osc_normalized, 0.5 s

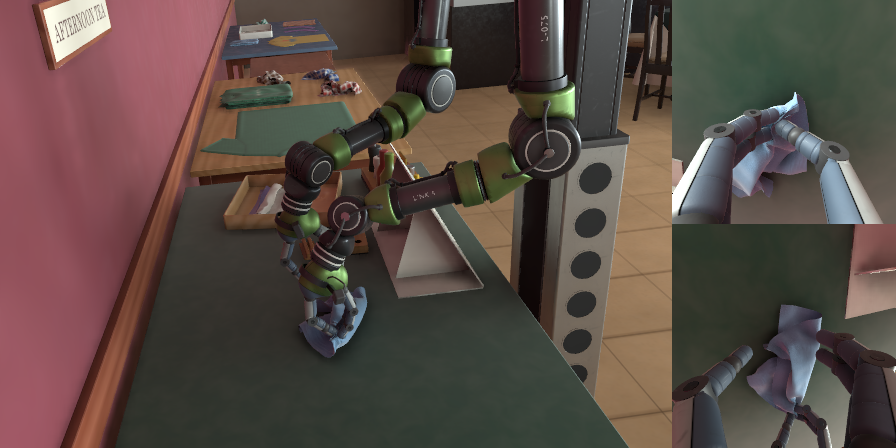R 404 -10 91, -30 1 -95, -95 3 30, 70, tips 0 -44 145, 12 43 147, -12 43 147. L 399 168 52, -7 0 -100, 98 20 -7, 0, tips 0 -1 143, 12 -14 146, -12 -18 145. Base. Camera 455 1166 743, -7 -90 -42, -99 11 -7

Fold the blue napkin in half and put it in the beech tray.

[-0.139, 0.157, -0.073, 0.004, 0.051, 0.012, -0.11, 0.000, 0.000, 0.000, 0.000, 0.000, 0.000, 0.000, 0.000, 0.000, 0.000, 0.000, 0.000, 0.000, 0.000, 0.000, 1.00, 0.000, 0.000, 0.000, 0.000, 0.000, 0.000, 0.000, 0.000, 0.000, 0.000, 0.000, 0.000]
